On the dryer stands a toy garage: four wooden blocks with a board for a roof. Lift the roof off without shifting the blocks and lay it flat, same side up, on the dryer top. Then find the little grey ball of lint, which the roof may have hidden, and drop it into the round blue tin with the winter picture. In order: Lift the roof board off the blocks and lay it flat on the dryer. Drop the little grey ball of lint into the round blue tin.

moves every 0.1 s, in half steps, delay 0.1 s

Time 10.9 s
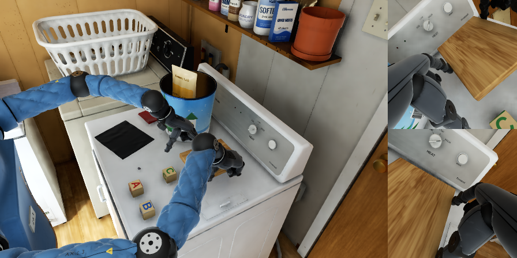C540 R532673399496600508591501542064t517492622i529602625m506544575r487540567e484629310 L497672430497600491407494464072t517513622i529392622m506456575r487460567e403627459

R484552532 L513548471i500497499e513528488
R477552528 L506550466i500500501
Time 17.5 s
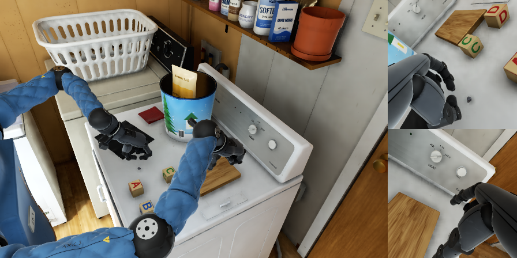C540 R532664404496599510590499544065t517491623i529601625m506544575r487540567e483625315 L455687427500600501403500476003t518468606i525440606m506456574r487460565e377632479

L497500497
L499508496t500501501
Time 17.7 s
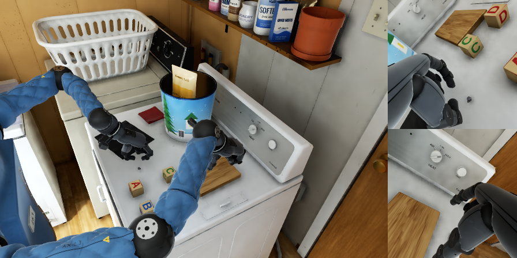C540 R532664404496599510590499544065t517491623i529601625m506544575r487540567e483625315 L455687427500600501403500476010t517472607i526435608m506456575r487460566e377632479

L499518493
L500528489
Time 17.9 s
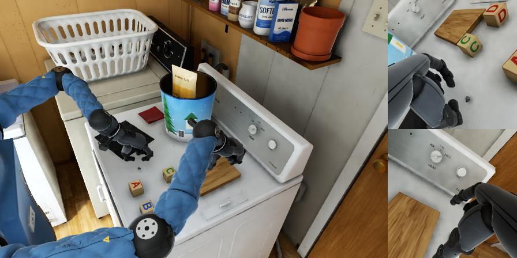C540 R532664404496599510590499544065t517491623i529601625m506544575r487540567e483625315 L455688427500600501403500476011t517473607i526435609m506456575r487460566e377633479

L500536489
L500532492
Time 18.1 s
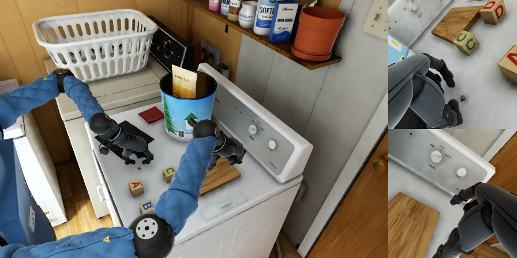C540 R532664404496599510590499544065t517491623i529601625m506544575r487540567e483625315 L455692425500600501403500476011t517473608i526435609m506456575r487460566e378635478

L499522496
L497518497
